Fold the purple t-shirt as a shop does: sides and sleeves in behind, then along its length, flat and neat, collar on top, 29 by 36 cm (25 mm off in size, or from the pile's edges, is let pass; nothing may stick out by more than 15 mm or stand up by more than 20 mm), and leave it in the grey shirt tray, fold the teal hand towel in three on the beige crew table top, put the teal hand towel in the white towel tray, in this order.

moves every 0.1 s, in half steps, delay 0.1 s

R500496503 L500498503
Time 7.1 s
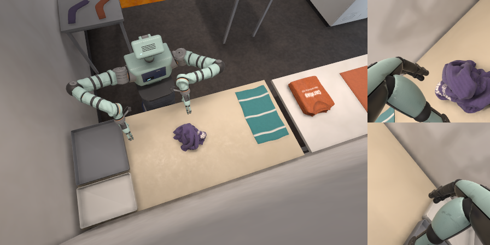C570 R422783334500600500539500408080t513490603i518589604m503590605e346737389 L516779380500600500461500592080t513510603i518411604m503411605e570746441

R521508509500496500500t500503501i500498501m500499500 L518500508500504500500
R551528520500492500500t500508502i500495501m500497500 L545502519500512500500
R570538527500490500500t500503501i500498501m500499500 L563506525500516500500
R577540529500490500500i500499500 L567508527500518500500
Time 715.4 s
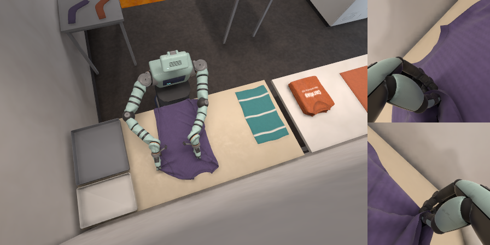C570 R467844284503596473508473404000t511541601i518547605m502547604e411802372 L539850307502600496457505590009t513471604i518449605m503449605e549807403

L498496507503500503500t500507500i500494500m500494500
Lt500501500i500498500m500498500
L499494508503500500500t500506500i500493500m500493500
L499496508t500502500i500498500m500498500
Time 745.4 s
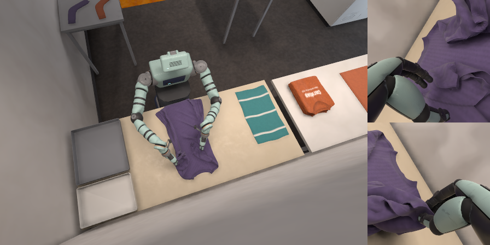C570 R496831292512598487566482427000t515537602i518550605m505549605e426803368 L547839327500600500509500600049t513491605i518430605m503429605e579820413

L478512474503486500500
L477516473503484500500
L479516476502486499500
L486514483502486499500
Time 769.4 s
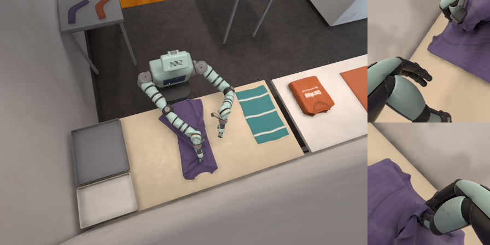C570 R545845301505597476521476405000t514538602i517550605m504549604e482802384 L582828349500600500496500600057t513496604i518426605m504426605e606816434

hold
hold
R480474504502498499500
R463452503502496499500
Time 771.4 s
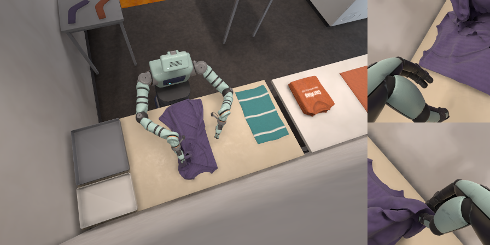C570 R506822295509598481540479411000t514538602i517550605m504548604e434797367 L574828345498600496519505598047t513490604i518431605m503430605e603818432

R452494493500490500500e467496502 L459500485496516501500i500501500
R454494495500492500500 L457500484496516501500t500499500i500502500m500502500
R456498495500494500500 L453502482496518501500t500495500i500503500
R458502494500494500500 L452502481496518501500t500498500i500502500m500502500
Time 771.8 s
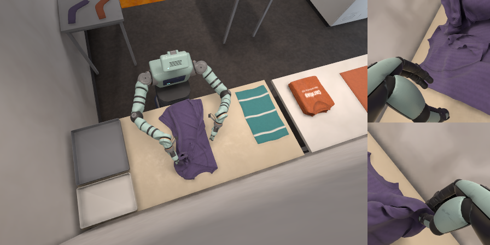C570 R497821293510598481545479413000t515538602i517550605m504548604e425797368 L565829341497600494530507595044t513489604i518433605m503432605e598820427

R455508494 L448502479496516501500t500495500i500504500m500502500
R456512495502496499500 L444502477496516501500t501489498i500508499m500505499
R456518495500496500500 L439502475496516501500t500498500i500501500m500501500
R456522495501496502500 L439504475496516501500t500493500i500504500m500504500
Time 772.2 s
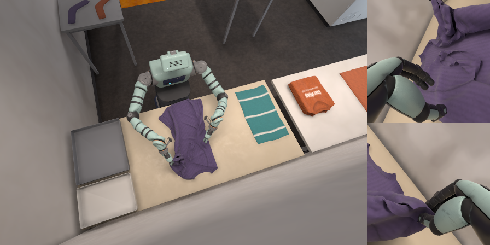C570 R486826291510598482548479415000t515538602i517550605m504548604e418799369 L551831334495599491544510589033t513482604i518438605m503435605e591820421

R458526494501496502500 L438502474496516501500t499504501i500497501m500501501
R459530495500496500500 L435504474496516501500t499503500i500499500m500502500
R459532495500496500500 L433502473496516501500
R462532496500496500500 L437502475496514501500
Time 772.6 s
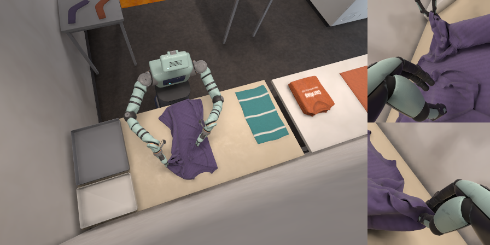C570 R478832289511598482551479416000t515538602i517550605m504548604e412803371 L538832328493599490553512584035t512484604i518437605m503437605e580819414

R476518500 L461502486496510501500
R494502502500498500500 L487498498
hold
hold
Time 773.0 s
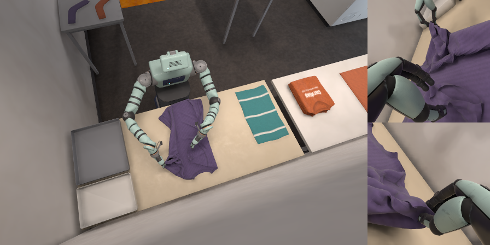C570 R475835288511598483552479417000t515538602i517550605m504548604e411804372 L533833326492599488557514581035t512485604i518437605m503437605e577819412

hold
hold
R501496504
hold
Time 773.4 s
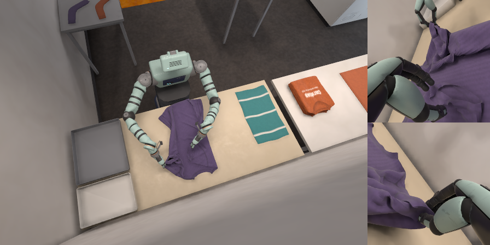C570 R475835289511598483552479417000t515538602i517550605m504548604e411804372 L533833326492599488557514581035t512485604i518437605m503437605e577819412

hold
hold
L476506494504496499500t500498500i500502500m500502500
L453518488507492496500t501494500i500503500
L444522487506492495500t500498500i500501500
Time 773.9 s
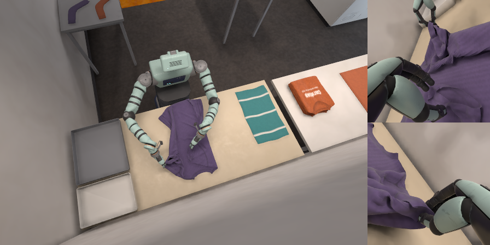C570 R475835289511598483552479417000t515538602i517550605m504548604e411804372 L526836324494600492554510584030t513482604i518439605m503439605e572818410

L448522489506492495500t500497500i500502500m500501500
L457520490506492495500t501486497i500509498m500505499
L464520492506492495500t500496500i500504500m500505500
L472520495506492495500t500498501i500503501
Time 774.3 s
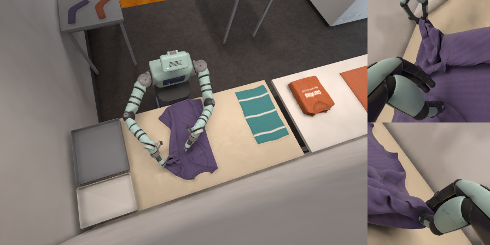C570 R475835289511598483552479417000t515538602i517550605m504548604e411804372 L517841321499600498549503587018t513475603i518444604m503443605e562816406

L482520497506492495500t500499500i500501500m500501500
L489520499t501486496i500509498m500505499
L493524501t500497500i500503500m500501500
L494526502t501492498i500506499m500504499
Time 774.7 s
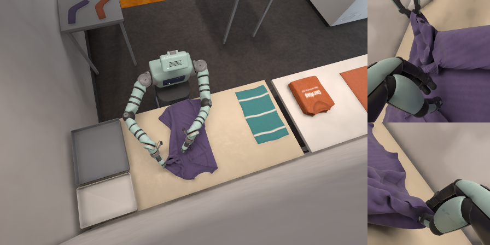C570 R475835289511598483552479417000t515538602i517550605m504548604e411804372 L514847320500600500547500588009t513469603i518449604m503446605e557816405

L497524503t499509502i500495501m500498501
L498522504
L498520504i500495501m500498501
L500516503
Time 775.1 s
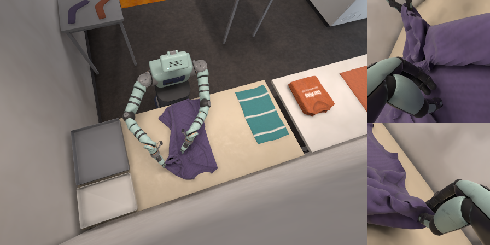C570 R475835289511598483552479417000t515538602i517550605m504548604e411804372 L514852320501600500547500588018t513475604i518445605m503445605e556819406

L500512503
L501508504
L501504504
L501502504
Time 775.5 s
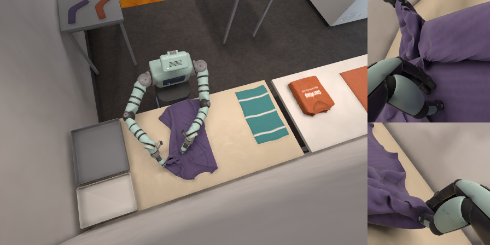C570 R475835289511598483552479417000t515538602i517550605m504548604e411804372 L513855320501600499547500588019t512477604i518445605m503445605e556820406

L501504504
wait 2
Rt502521489i500480491m500492496 Lt501501501
Rt500514494i500485494m500495498 Lm500499500
Rt500508497i501489496m500497499
Rt500505499i501491497m500498499 Li501499501
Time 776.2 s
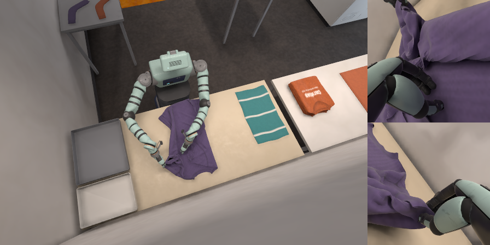C570 R475835289511598483552479417000t515537602i517550605m503549605e411804372 L513855320501600499547500588019t512476605i518445605m503445605e556819406

Rt499503500i500493498m500498499 L501504504501500502500
R500496503t499501500i500494498m500499499
R496498501t499500500i500495499 Lt502501500
R494498500i500496499m500499500 Li500499500m500499501
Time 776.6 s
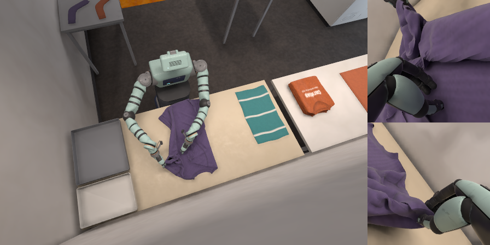C570 R475835289511598483552479417001t514535603i517549605m503549605e411805372 L513855320500600500547500588019t512476605i518445606m503444605e556819406

R494498500t499500500i500497499 Lt502502500
R492498499i500498499
R489498499t499500500
R489498499
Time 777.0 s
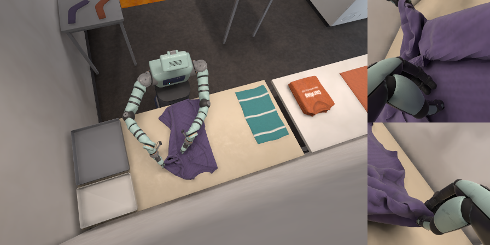C570 R473835288511598483552479417002t513534604i518548605m503549605e410805372 L513855320500600500547500588019t513477604i518445605m503445605e556819406

R489498499
R487498498i500499500
R485498497 Li500498501
R485500497
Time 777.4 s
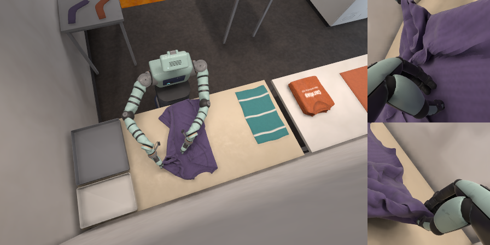C570 R469836287511598483552479417003t513533604i518548605m503549605e409805373 L513855320500600500547500588019t513477604i518445605m503445605e556819406

R489500499
hold
Lt500501501i500498500
hold
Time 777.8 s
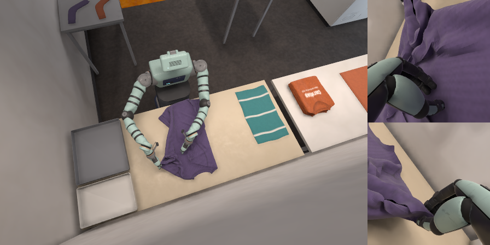C570 R468836287511598483552479417003t513533604i518548605m503549605e408805373 L513855320500600500547500588019t513477605i518445605m503444605e556820406

hold
hold
R504496502
hold
hold
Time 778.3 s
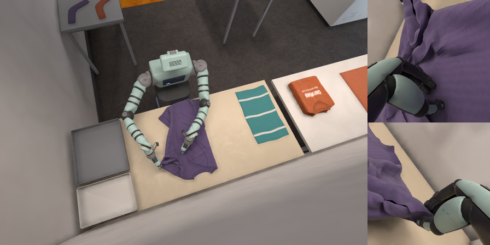C570 R468836287511598483552479417003t513533604i518548605m503549605e408805373 L513855320500600500547500588020t513477604i518444605m503444605e556819406

hold
Lt500502499
hold
R498498501t500500501
R494498500m500501500 Lt499501500
R492500499t500501500m501500500 Lt499502500
R492500499i500498500m500499500 Lt500496499i500503499m500502499
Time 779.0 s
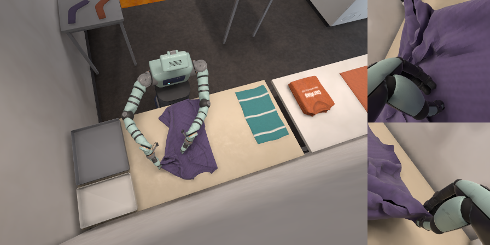C570 R467837286511598483552479417004t513532605i518548605m504549605e408805373 L513855320500600500547500588020t513478604i518445605m503445605e556820406

R492500499 Lt501490498i500507498m500504499
R493500501 Lt501485496i500510497m500505498
R493498501
R493498501 Lt501494499i500504499m500502500
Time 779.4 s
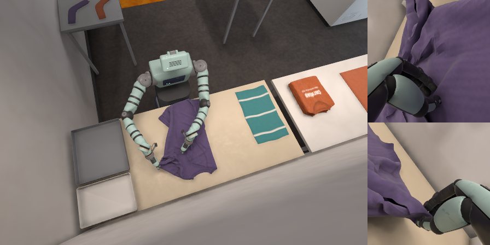C570 R465837285511598483552479417003t513532605i518547606m503549605e407806373 L513855320500600500547500588002t513466601i518453603m503450603e556820406

R492498499 Lt500502501i500500501m500500501
R492498499 Lt500504501i500499501
R493500501 Lt500504502m500499501
R493500501 Lt500504502i500498501
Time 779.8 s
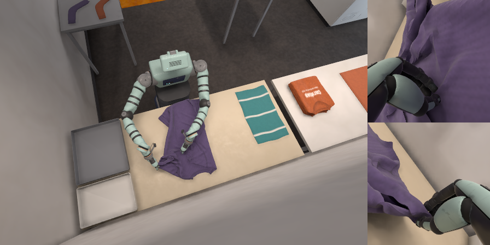C570 R463838285511598483552479417003t513532605i518547606m503548605e407806374 L513855320500600500547500588005t513469602i518452604m503450604e556820406

R496498501 Lt500504501i500497501m500499501
Lt500504501i500498501
hold
Li500498501
Lt500503501
hold
L503502503
hold
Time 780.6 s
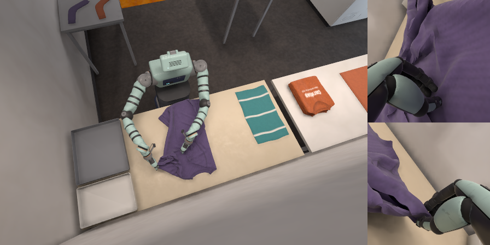C570 R462838285511598483552479417002t513533605i518547605m503548606e407806374 L513855320500600500547500588009t513472603i518451604m503449604e556820406

Rt500505499i500497499m500498500
Rt502515494i499490496m500495498
Rt503527487i499483492m501491496
Rt505534480i498477488m501488494
Rm501488494
Ri501477488
hold
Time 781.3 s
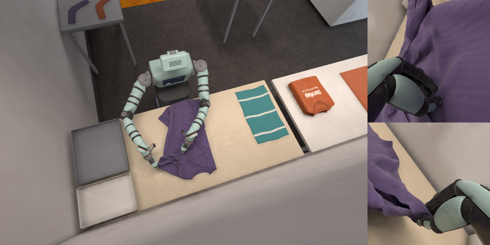C570 R462838285511598483552479417000t513534604i518546605m505546605e407806374 L513855320500600500547500588009t513472604i518451604m503449604e556820406

Rm499489494
R498498501
R496498501
R496498501t505533480 Li500498501
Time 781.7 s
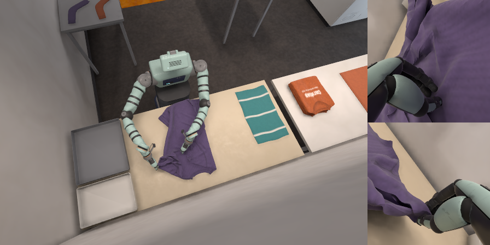C570 R462838284511598483552479417000t513535604i517547605m503545604e406806374 L513855320500600500547500588009t513472604i518451604m503449604e556820406

R494500502
R493502501i499476487
R490502501
R490500501
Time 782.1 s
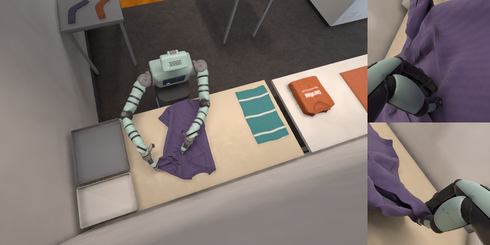C570 R460839284511598483552479417000t513535604i517547605m503545604e406807374 L513855320500600500547500588009t513472604i518451605m503449604e556820406

R487500500
R486504502
R484504500
R484504500
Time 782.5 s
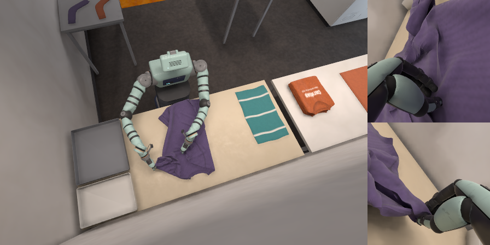C570 R457840284511598483552479417000t513535604i517547605m503545604e404807375 L513855320500600500547500588009t513472604i518451605m503449604e556820406

R484504500
R482504500
R480504498
R480506498
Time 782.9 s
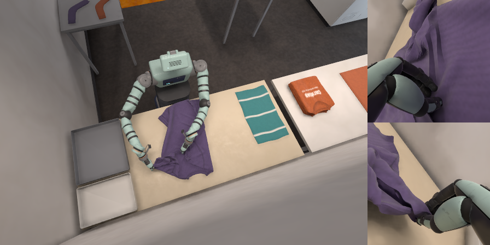C570 R453842283511598483552479417000t513535604i517547605m503545604e403808376 L513855320500600500547500588011t513472604i518449605m503449605e556820406

R487502500
R496498501
hold
hold
hold
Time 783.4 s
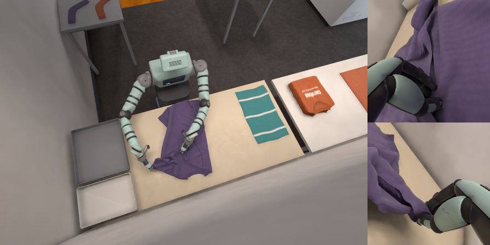C570 R451843283511598483552479417000t513535604i517547605m503545604e403808376 L513855320499600500547501588012t513473604i518448606m503449605e556820406

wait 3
R507504502501500502500
R515512503503500503500
R518514500505500503500
R517514501507500505500
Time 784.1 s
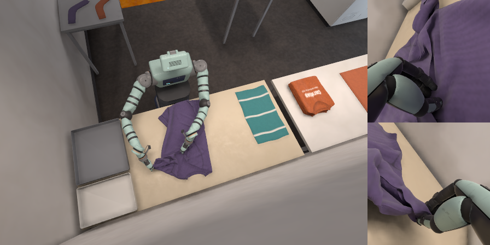C570 R454846283510599486553483417000t513535604i517547605m503545604e405809375 L513855320500600500547501588012t513473604i518448606m503449605e556820406

R517514501504500505500
R515510503504500505500
R513508502505500503500
R511508501505500503500
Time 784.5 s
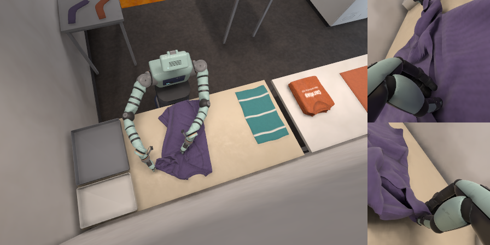C570 R456849283507599489553487416000t513535604i517547605m503545604e409810373 L513855320500600500547501588012t513473604i518448605m503449605e556820406

R510504502505500503500
R505500503505500503500
R503498503t503525487i499482492m501494497
R501498502501502502500t501509496i500493497m500499499
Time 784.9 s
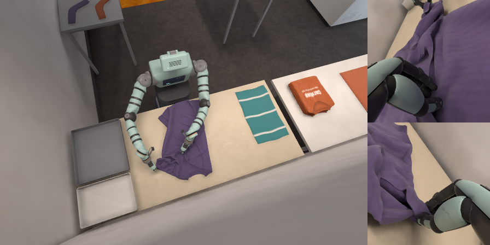C570 R457851283505600493553491416000t513535604i517547605m503545604e412809372 L513855320500600500547501588012t513473604i518448605m503449605e556820406

R501496502501502502500t500492500i500506500m500508501
R500496503501500502500t499496501i500501500m500503501
R500496503501498502500t499490501i500507500m500508501
R498496501503500503500t499495500i500503500m500503500
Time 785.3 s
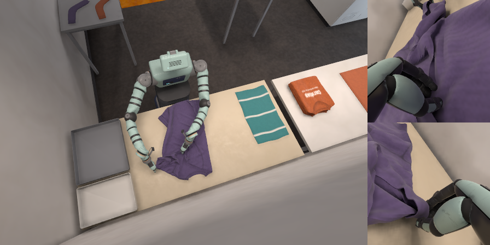C570 R457851283504600494553493416008t513529605i518550606m504550605e413809372 L513855320500600500547501588011t513473604i518448605m503449605e556820406

Rt500492500i500507500m500507500
R501496502501500502500t500499500i500501500m500501500
R500496503t500495500i500505500m500505500
R500496503501500502500t500499500i500502500m500501500
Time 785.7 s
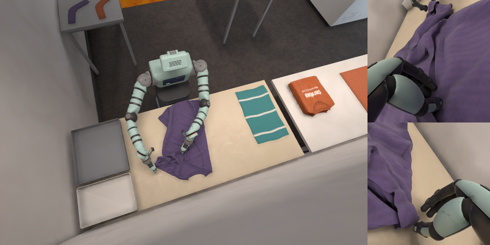C570 R457850283503600495553495415019t512523605i518555605m503555605e414808372 L513855320500600500547501588011t513473604i518449605m503449605e556820406

R500498503t500493500i500507500m500507500
R500496503503500500500t500489500i500511500m500511500
R500486503504502502500t500487500i500512500m500512500
R501472504503504503500
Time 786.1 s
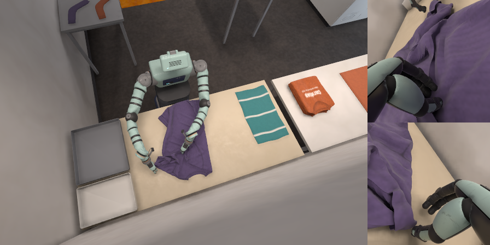C570 R456849283502600498552497415043t512512605i518567606m503568605e415808371 L513855320500600500547500588011t513473604i518449605m503449605e556820406

R504458505501504502500
R505450506501504502500
R507452508503504503500
R507458508504504502500e510474494
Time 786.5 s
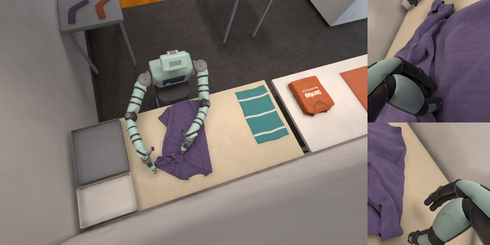C570 R457840283500600499550499413048t512509605i518570605m503570605e415803370 L513855320500600500547500588011t513473604i518449605m503449605e556820406

R508466512e502480496
R509476516500502500500e496490501
R511480519
R514482525
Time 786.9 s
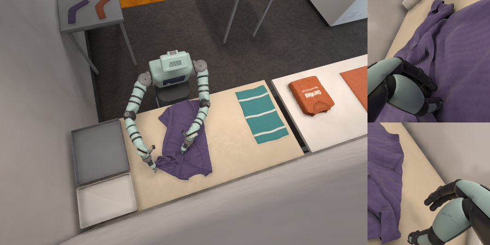C570 R458835286500600500548500413048t512509605i518570605m503570605e413799371 L513855320500600500547500588011t513473604i518449605m503449605e556819406

R519484531
R520484536
R524486540
R524488543
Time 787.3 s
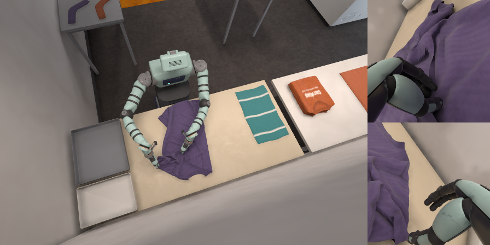C570 R463832293500600499548499412048t512509605i518570605m503570605e408798373 L513855320500600500547500588011t513473604i518449605m503449605e556819406

R526492546
R526494546
R515496530
hold
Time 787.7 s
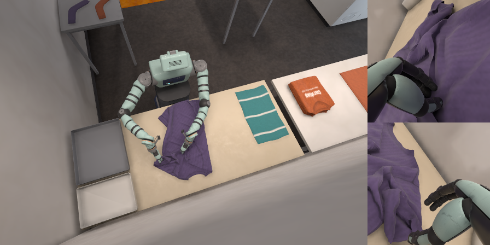C570 R467831302500600500548500412048t512509605i518570605m503570605e404797374 L513855320500600500547500588011t513473604i518449605m503449605e556819406

R503498503
hold
R506496500t500501500i500499500m500499500
R513500494500504500500
R522506489500508500500i500500499
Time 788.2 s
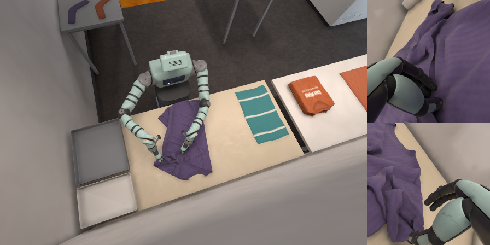C570 R468831301500600500548500412048t512509605i518569605m503569605e405798374 L513855320500600500547500588011t513473604i518449605m503449605e556819406

R525510486500510500500t501506500i500497500m500498500
R528510487498512501500t500502500i500498500
R528508487498512501500t501506499i500496500m500497499
R528508487500510500500t500500499i500499500m500499500
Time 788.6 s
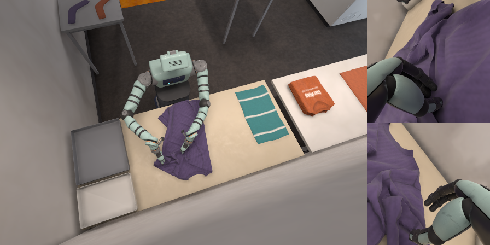C570 R473834298500600500541500409042t513512605i518567605m503567605e412799371 L513855320500600500547500588011t513473604i518449605m503449605e556819406

R526510488500510500500t500499500
R526510488498512501500t500499500
R527508485497510500500i500499500m500499500
R525508486497510500500
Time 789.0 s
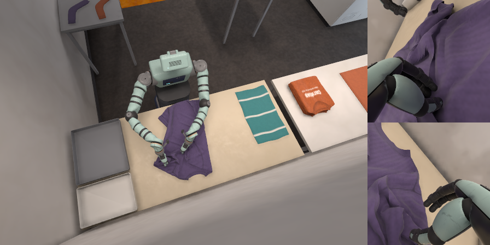C570 R480837294500600500532500405041t513513604i518566605m503567605e420800369 L513855320500600500547500588011t513473604i518449605m503449605e556819406

R515504495
R506498500500502500500
hold
hold
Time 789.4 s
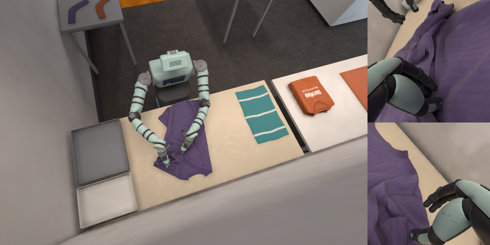C570 R482838293500600500529500404040t513513604i518565605m503566605e423800369 L513855320500600500547500588011t513473604i518449605m503449605e556819406

R505506509498506501500
R509516513498512501500m500499500
R512518514500514500500
R510518512500516500500
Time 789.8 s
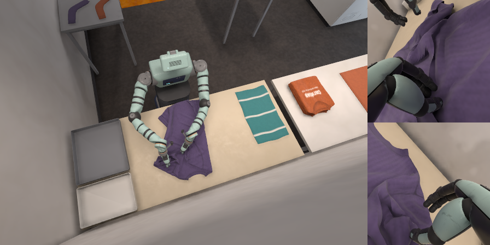C570 R483841295500600500522500402039t513513604i518565605m503565605e423801369 L513855320500600500547500588011t513473604i518449605m503449605e556819406

R508518509500516500500
R505518506500514500500
R504518505500508500500
R503518503
